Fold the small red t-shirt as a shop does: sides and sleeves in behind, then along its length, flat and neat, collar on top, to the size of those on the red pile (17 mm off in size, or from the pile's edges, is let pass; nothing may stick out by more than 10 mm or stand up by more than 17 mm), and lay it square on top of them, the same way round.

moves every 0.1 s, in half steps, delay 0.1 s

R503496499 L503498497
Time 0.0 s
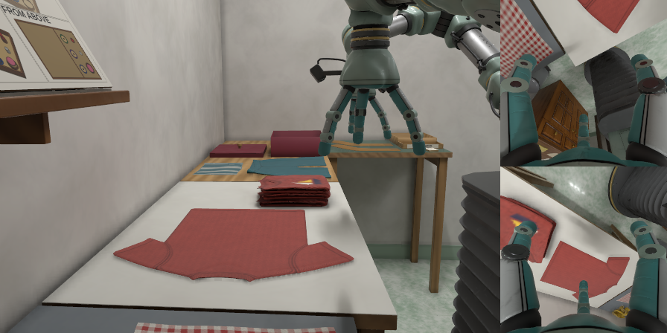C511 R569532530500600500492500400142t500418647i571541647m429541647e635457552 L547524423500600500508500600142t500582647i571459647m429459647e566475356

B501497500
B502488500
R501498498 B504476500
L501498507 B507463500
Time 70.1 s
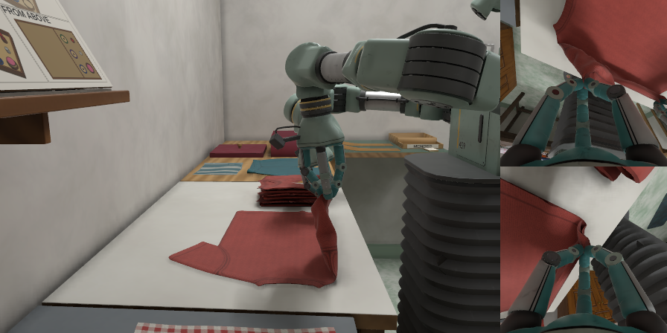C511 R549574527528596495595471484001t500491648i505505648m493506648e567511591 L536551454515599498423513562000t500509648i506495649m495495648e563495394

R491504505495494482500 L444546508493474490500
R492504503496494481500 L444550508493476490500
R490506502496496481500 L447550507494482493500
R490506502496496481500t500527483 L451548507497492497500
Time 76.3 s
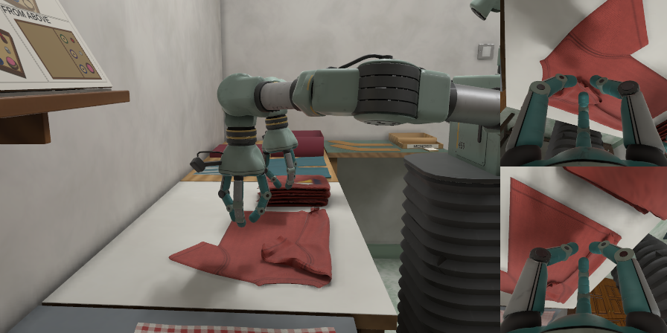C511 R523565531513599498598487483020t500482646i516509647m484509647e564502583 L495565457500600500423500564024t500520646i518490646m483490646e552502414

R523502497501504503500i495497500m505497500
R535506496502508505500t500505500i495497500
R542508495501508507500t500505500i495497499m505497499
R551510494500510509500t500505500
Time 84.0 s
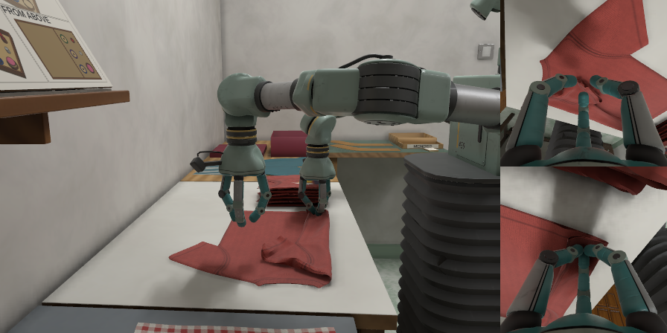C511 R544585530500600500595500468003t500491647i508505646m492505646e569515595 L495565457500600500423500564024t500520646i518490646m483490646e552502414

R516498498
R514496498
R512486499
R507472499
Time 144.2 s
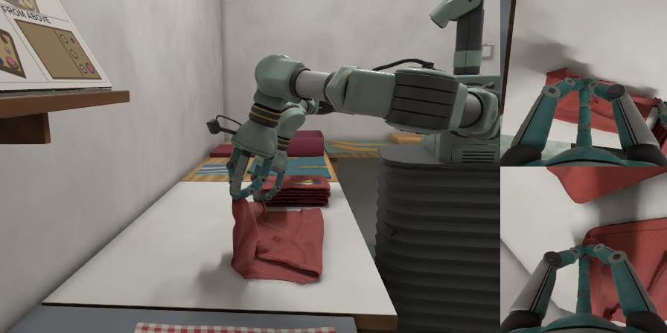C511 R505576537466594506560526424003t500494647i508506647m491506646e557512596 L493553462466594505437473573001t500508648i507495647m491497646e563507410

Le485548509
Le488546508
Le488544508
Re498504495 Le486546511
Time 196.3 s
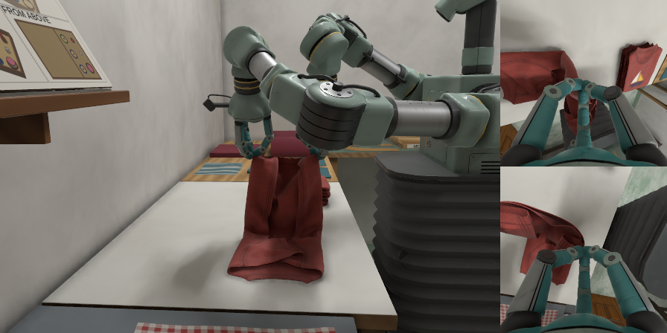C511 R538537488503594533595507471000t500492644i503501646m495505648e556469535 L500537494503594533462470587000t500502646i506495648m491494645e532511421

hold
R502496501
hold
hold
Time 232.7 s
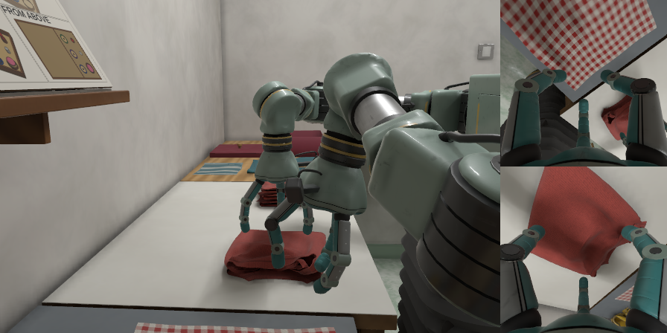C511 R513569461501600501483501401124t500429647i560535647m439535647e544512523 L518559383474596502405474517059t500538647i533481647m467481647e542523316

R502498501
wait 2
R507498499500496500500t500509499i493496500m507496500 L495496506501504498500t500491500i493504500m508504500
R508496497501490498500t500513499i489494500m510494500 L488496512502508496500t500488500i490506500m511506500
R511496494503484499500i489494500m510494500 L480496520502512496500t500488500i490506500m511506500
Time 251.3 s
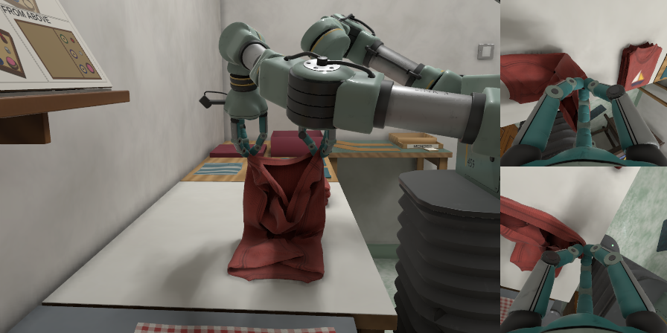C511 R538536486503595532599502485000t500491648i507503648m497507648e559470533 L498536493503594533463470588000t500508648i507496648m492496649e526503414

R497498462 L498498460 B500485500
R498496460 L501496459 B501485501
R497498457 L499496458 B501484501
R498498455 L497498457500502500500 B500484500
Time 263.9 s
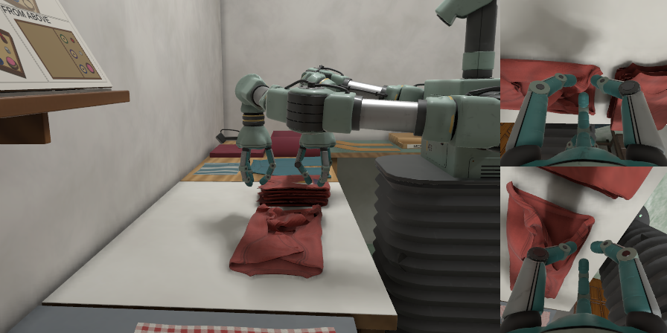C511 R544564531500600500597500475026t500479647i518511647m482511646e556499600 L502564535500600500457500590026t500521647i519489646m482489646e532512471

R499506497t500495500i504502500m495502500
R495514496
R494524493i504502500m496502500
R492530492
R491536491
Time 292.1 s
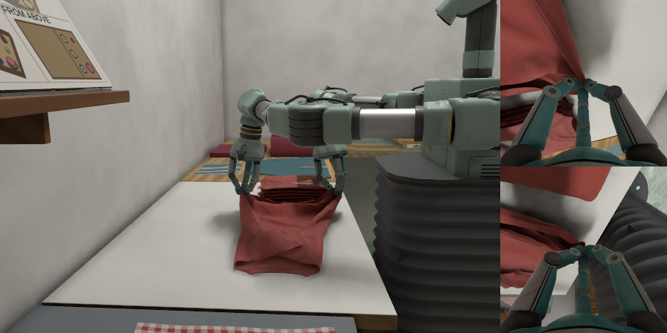C511 R558572535512596475594481471000t500494648i507505648m492504648e567517617 L493572542483598505406485470001t500506648i508493649m492494649e533520475

R508496497481496503500 L492498492521500496500
R510496498479496502500 L491496491525500498500
R511496496478494501500 L489498491526500496500
R511496496477494503500 L491496491528500497500
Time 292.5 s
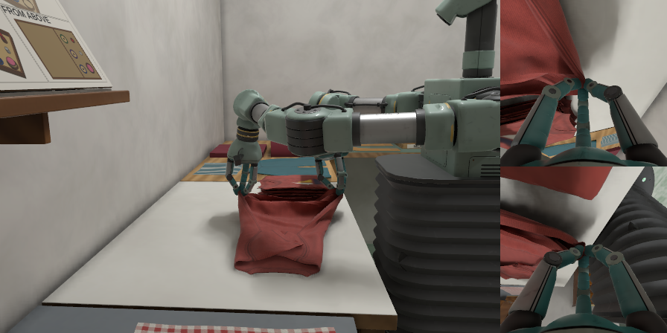C511 R559572535512593465595479476000t500494648i507505648m492504648e572520622 L491572541485597518405491469001t500506648i508493648m492494649e531524468

R509496495475494502500 L489498491528500495500
R509496495477494503500 L491498491526500496500
R509496495478494501500 L490498493526500496500
R509496495479494502500 L492498494524500495500
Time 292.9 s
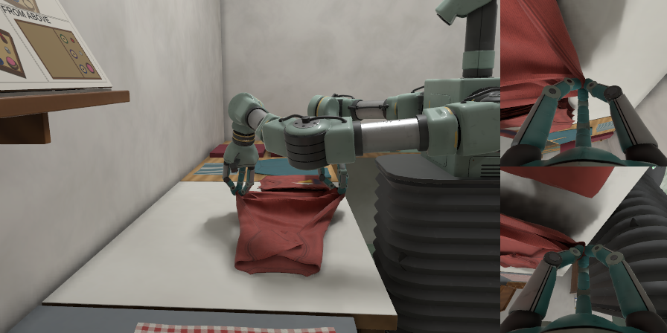C511 R560572534512588454596477482000t500494648i507505648m492504648e577525626 L489572541487594531405498468001t500506648i508493649m492494649e530529461

R508496497482496501500 L492498494521500496500
R508496497484496502500 L492498492519500497500
R508498497487498501500 L494496493516500498500
L498498495
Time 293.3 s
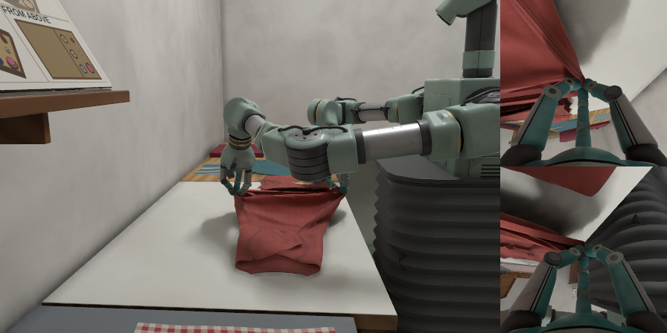C511 R561571533513584447596476486000t500494648i507505648m492504648e581527629 L488572540489591541405503468001t500506648i508493649m492494649e530534457

hold
hold
hold
hold
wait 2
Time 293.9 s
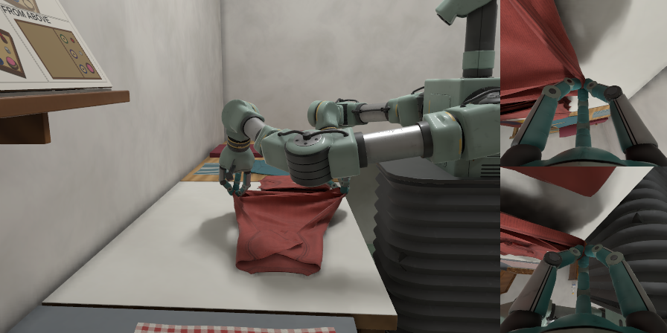C511 R561571533513582445596476486000t500494648i507505648m492504648e582528629 L488572540490590543405504468002t500506649i508493649m492494649e530535456

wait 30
R501496498497498501500 L503498499504500500500
R500496500 L503500499509502500500
R498498499495498502500 L503502497513504499500
R497498501493500501500 L503502497516504498500
R497498501493500501500 L505502498521506498500
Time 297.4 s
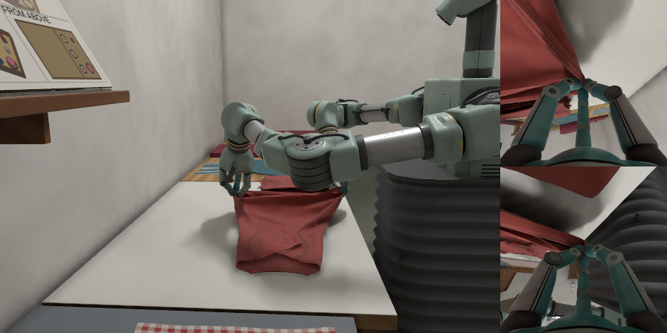C511 R561571533513582444596476488000t500494648i507505648m492504648e583528630 L488573541490588547405506470002t500506648i508493649m492494649e530536455

R497498503491500500500e517502512 L505504498521506498500
R497498503491500500500 L505506498522508499500
R497498503491500500500 L505506498522506499500
R497498503490500502500 L505506498523506497500
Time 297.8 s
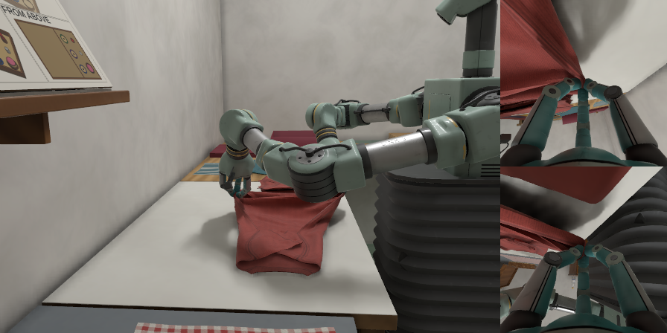C511 R560571534513578439596476489000t500494648i507505648m492504648e586529631 L489573541493582557404510474002t500506648i508493649m492494649e532543451

R497498503 L505504498522506499500
R497498501493500501500 L505502498519506497500
R497498501495500502500 L505502498515504500500
R500498500496500500500
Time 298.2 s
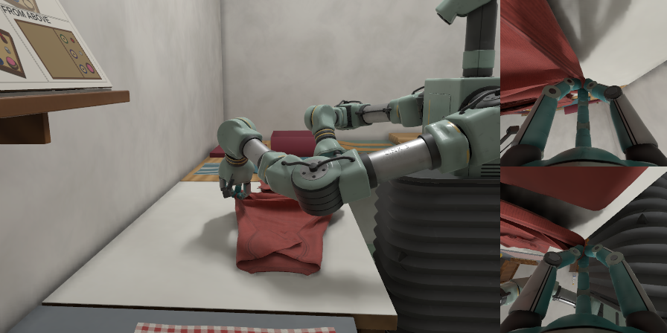C511 R559571535512576436597476490000t500494648i507505648m492504648e588530632 L489574541496575566403514478001t500506648i508493649m492494649e533548448

L503500497506502501500
hold
hold
hold
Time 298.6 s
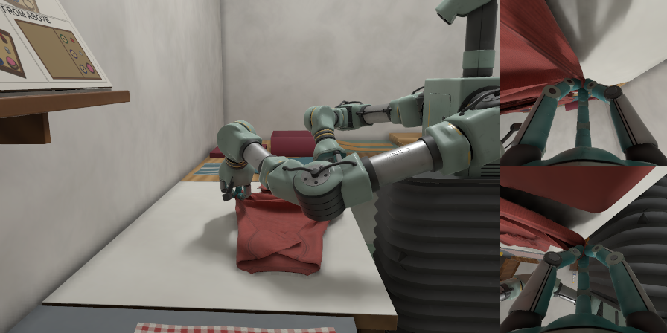C511 R559571535512575435596476490000t500494648i507505648m492504648e588530633 L489575541496574568403514480001t500506648i508493649m492494649e534549448

hold
hold
hold
hold
hold
hold
L501496498
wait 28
L503504499498500499500
L503510499494500499500
L503518497491500500500
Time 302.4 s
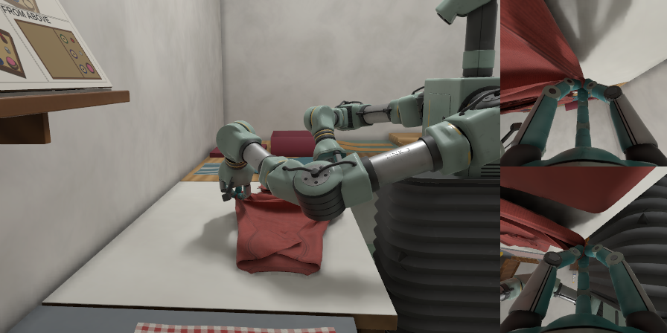C511 R559571535512575435596476490000t500494648i507505648m492504648e588530633 L489575541497574568403514480001t500506648i508493649m492494649e533549448

L503524497487500501500
L502526496487500501500
L502528496487500501500
L501526498487500501500
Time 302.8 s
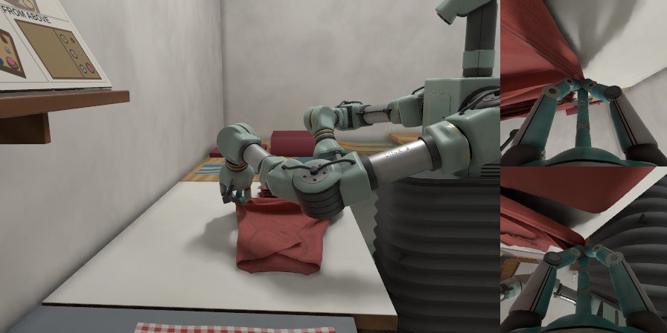C511 R559571535512575435596476490000t500494648i507505648m492504648e588530633 L489579541497578562403513479001t500506648i508493649m492494649e533548450

L503522499488500501500
L503514499
hold
hold
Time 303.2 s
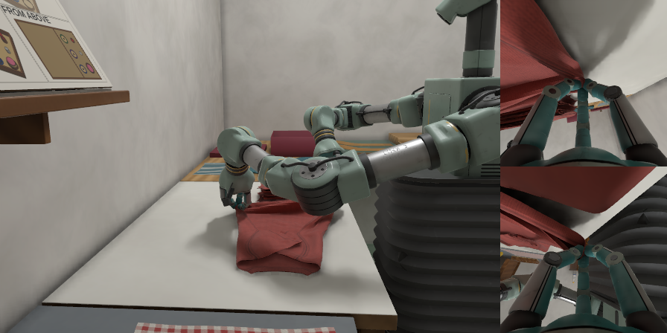C511 R559571535512575435596476490000t500494648i507505648m492504648e588530633 L489583541497581558403511478001t500506648i508493649m492494649e533548451

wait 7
L502498496t500474483i470520475m530519475
Lt500487490i482513485m518512485
Lt500507497i502501495m498501495
Lt500516499i513495498m487494498
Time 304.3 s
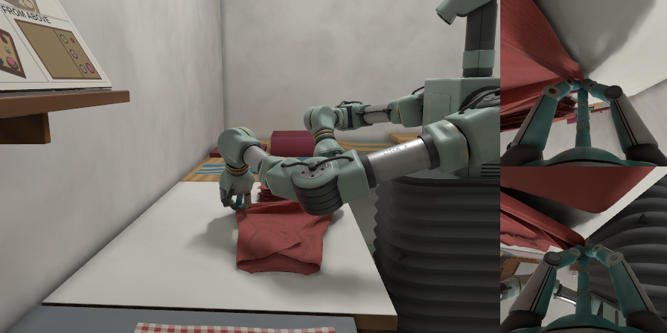C511 R559571535512575435596476490000t500494648i507505648m492504648e588530633 L489583541496582558403511478002t500506647i508493648m492494648e533548451

Lt500519499i515493499m485492499
L502494496t500515500i515493501
L501480492t500506500i506497501m494497501
L502466486
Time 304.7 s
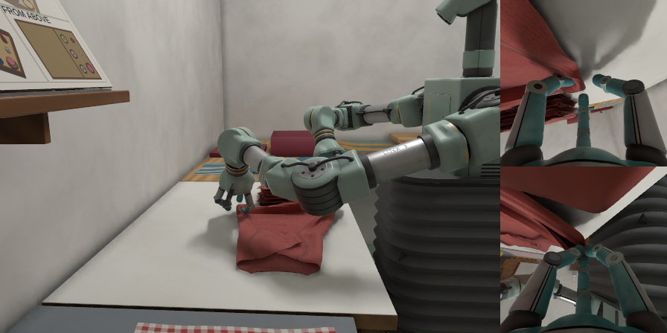C511 R559571535512575435596476490000t500494648i507505648m492504648e588530633 L489583541496582558403511478034t500525646i522487646m479488646e533548451

L502456486499502502500
L501458487497506503500
L501464492494512508500
L502470496491518511500
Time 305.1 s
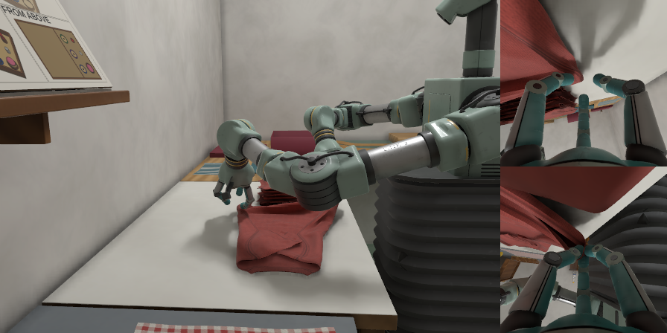C511 R559571535512575435596476490000t500494648i507505648m492504648e588530633 L489578539496582557403510479035t500525646i522487647m478487646e532545449

R501498498 L503474499487524514500
L504474500485528513500
L504476500485532515500
L503476499484534517500
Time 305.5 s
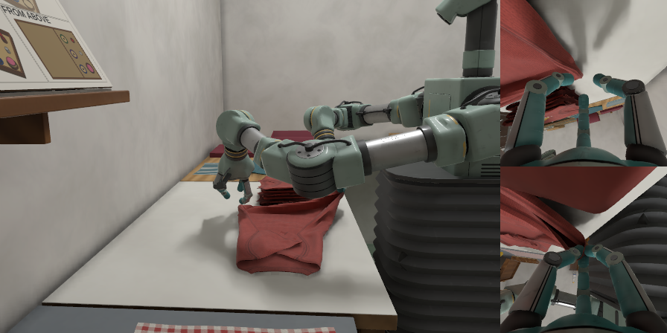C511 R559571535512575435596476490000t500494648i507505648m492504648e588530633 L489574539498585552400503491035t500525646i522487647m478487646e531539451

L503478499483534519500
L504478500481536518500
L506480501480536520500
L504480500480536520500
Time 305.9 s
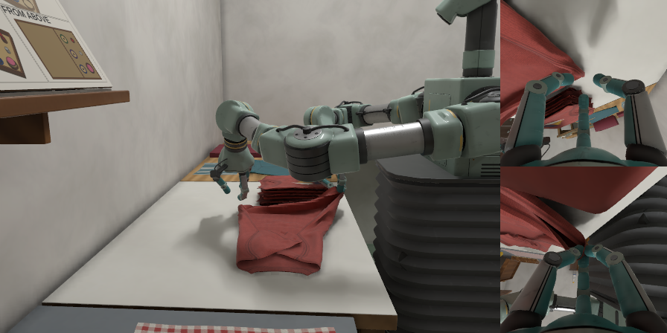C511 R559571535512575435596476490000t500494648i507505648m492504648e588530633 L490571539498590544401493510035t500525646i522487647m478487646e529532454

L506482501480536520500
L505484502480538520500
L507484503480538520500
L507486503480538520500
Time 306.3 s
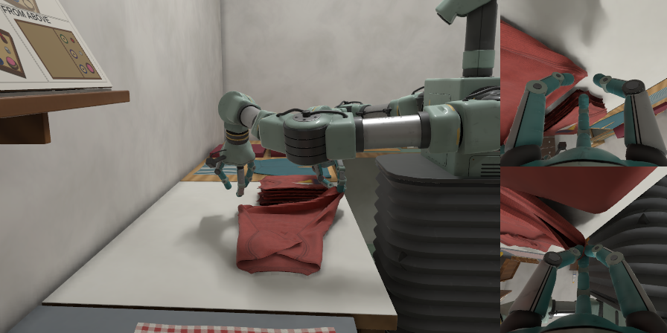C511 R559571535512575435596476490000t500494648i507505648m492504648e588530633 L490569539496594534407484532035t500525646i522487647m478487646e529524459

L509488504480536520500
L507490503483534519500
L507492503483532519500
L507492503484532517500
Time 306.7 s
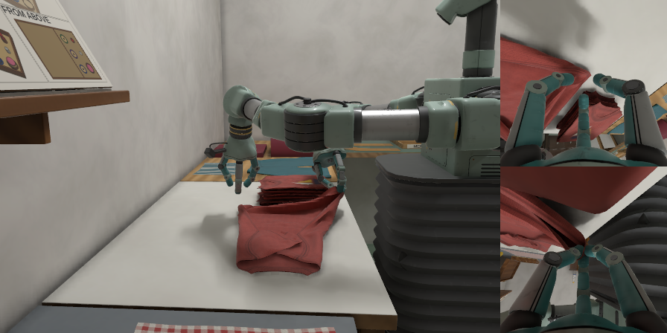C511 R559571535512575435596476490000t500494648i507505648m492504648e588530633 L491568540492596526416480551035t500525646i522487647m478487646e529519463

L509494504485530515500e503488528
L507494503485528515500
L507494503487526514500
L508496506488524512500
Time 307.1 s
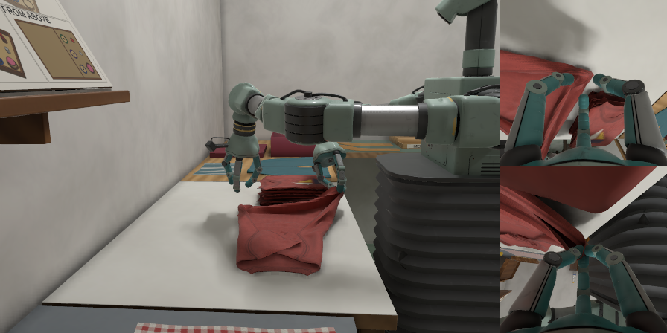C511 R559571535512575435596476490000t500494648i507505648m492504648e588530633 L491567540488597519427478565035t500525646i522487647m478487646e530516466

L507496503491520511500
L507498503491516509500
L506496501495512506500
L504498500
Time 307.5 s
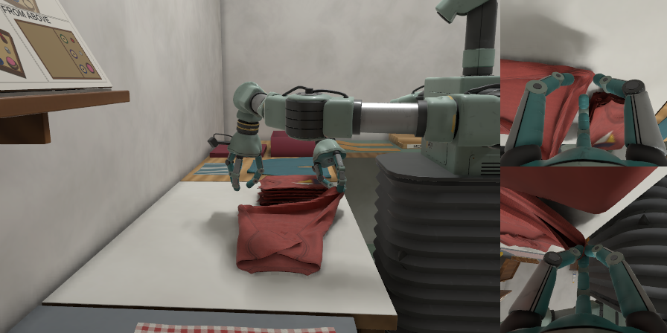C511 R559571535512575435596476490000t500494648i507505648m492504648e588530633 L492567541484598516435478573035t500525646i522487647m478487646e531515468

hold
hold
hold
L506494487498502499500t500509500i507496500m493495500
L509492475t500517500i515491500m485491500
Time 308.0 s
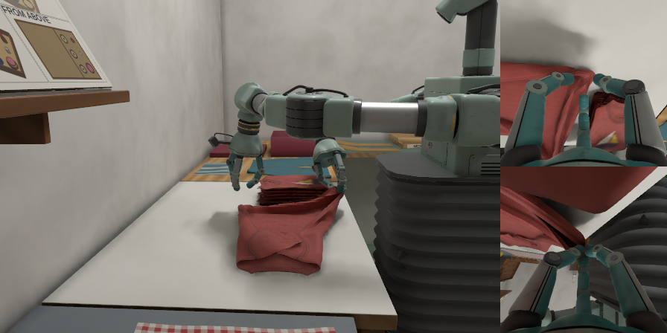C511 R559571535512575435596476490000t500494648i507505648m492504648e588530633 L492567541484598515436478574035t500526646i522487647m478487646e531515468

L513488460496504498500t500524500i521488500m479488500
L515486452496506498500t500520500i518489500m482490500
L518486445495508496500t500512500
L520486441495510496500
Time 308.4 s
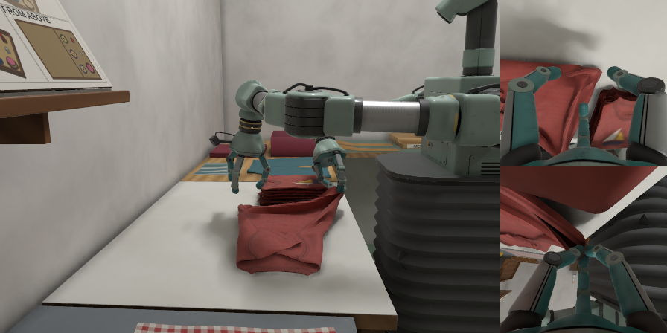C511 R559571535512575435596476490000t500494648i507505648m492504648e588530633 L494566536485598514438480576083t500550647i542475647m458476647e530514463

L522486435495510496500
L523486429495510496500
L523484423494510495500
L525486419494512495500
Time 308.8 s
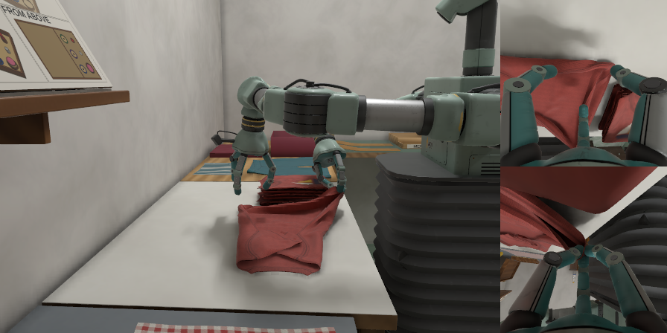C511 R559571535512575435596476490000t500494648i507505648m492504648e588530633 L497564525488599512442483580089t500553647i545473647m455474647e528511452

L527488416492512494500
L528490414492514494500
L528492412492514494500
L529492410494518495500
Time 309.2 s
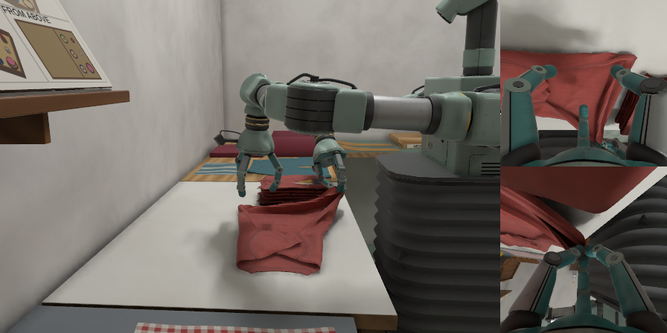C511 R559571535512575435596476490000t500494648i507505648m492504648e588530633 L501563512492599509447488584089t500553647i545473647m455474647e529509440

L528494407494524495500
L528496407494530495500e513498422
L527498409493534497500
L526500411493536497500
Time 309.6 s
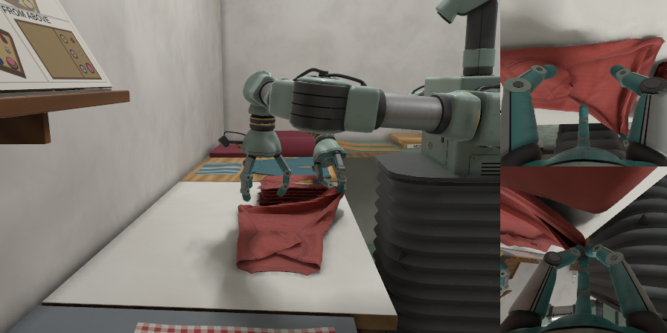C511 R559571535512575435596476490000t500494648i507505648m492504648e588530633 L505562498495600506459492591089t500553647i545473647m455474647e530508428

L528500414493536497500
L527500416495534498500
L526502417495532498500
L524504421495532498500
